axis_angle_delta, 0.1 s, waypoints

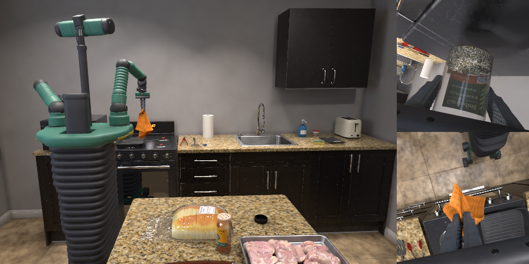R 481 -296 1271, -1 0 -100, 0 100 0, 6. L 690 286 1272, 53 -70 -47, 79 61 -1, 74. Base. Camera -1835 -631 1544, 98 -5 -20, -5 -100 -1

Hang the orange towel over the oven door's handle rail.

right position: 1.3 -0.8 -1.5; rotation: 0.12 -0.76 0.64 0.4; gripper: 0.6
left position: 1.6 0.0 -1.1; rotation: 0.45 -0.37 0.81 0.6; gripper: 5.6
base: 0.0 0.0 -0.1
